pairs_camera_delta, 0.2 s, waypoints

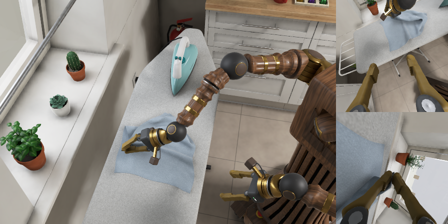R -152 133 1250, -86 31 40, -50 -60 -62, 2. L 195 229 1060, -67 14 73, 44 -72 54, 70. Camera 2007, -4 -61 -79

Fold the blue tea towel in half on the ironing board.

R: position x=-5 y=+8 z=-1 rotation rx=+0.0 ry=-1.3 rz=-1.0 grip=+3 | L: position x=+0 y=+0 z=+0
